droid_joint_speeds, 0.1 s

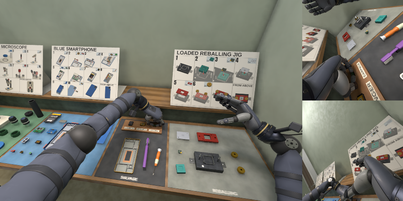R joints 22 20 10 97 99 -55 8, 589 -198 1008, 13 99 -6, 90 -10 42, 96, tips 15 -12 123, 21 106 124, 4 106 125, -13 107 122, -28 104 102. L joints 70 10 -57 37 90 -75 -77, 676 64 791, 9 -2 -100, 3 100 -2, 4, tips 18 -33 106, 18 -60 108, 6 -45 63, -10 -43 56, -22 -41 51. Torso joints 595. Base. Camera 138 12 1326, 82 11 -56, 14 -99 0

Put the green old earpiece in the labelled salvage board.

[0.00, 0.00, 0.00, -0.01, 0.00, 0.00, 0.00, 0.00, 0.000, 0.000, 0.000, 0.000, 0.000, 0.000, 0.000, 0.000, 0.000, 0.000, 0.000, 0.000, 0.000, 0.000, 0.000, -0.01, -0.02, 0.00, -0.02, -0.01, 0.01, -0.01, 1.00, 0.000, 0.000, 0.000, 0.005, -0.010, 0.004, 0.000, 0.000, 0.000, 0.000, 0.000, 0.000, 0.000, 0.000, 0.000, 0.000, 0.000, 0.000, 0.00]
